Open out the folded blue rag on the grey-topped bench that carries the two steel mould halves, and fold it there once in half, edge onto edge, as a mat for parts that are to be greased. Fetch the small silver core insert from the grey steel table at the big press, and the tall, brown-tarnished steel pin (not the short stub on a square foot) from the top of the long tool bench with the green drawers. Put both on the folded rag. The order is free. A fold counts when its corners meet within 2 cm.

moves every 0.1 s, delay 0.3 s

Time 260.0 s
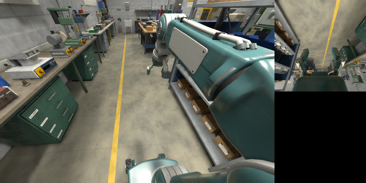C542 R525556347495594534401500486060 E492542

B576496507
B576496507
B575496507
B573496507
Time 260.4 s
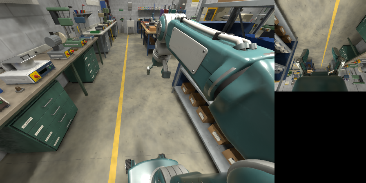C542 R525556347495594534401500486060 E492542

B573497507
B571497506
B569496506
B567496506
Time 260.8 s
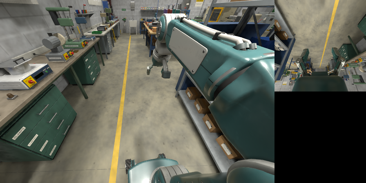C542 R525556347495594534401500486060 E492542

B565496506
B561497506
B558497505
B555497505
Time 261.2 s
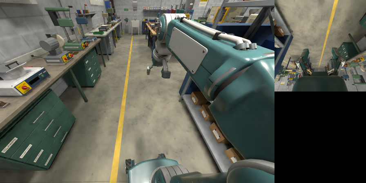C542 R525556347495594534401500486060 E492542

B551497505
B546498504
B542498504
B538498504
